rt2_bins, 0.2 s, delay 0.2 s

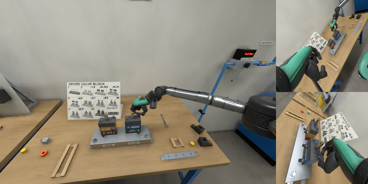R 548 -61 173, 3 8 -100, 44 89 8, 1, tips 17 35 106, 19 55 108, 7 45 62, -10 43 56, -22 42 51. L 270 329 446, 0 0 -100, -86 51 0, 12, tips 17 -28 106, 17 -67 108, 6 -44 74, -10 -40 66, -21 -39 59. Base. Camera 114 -10 600, 85 -10 -52, -11 -99 1

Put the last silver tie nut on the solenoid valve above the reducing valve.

0 128 128 128 128 128 117 254 128 128 128 128 128 128 128 128 128 128 128 128 128 128 128 128 128 128 128 128 128 222 128 128 128 128 128 128 128 128 128 128 128 128 128 128 128 128 128 128
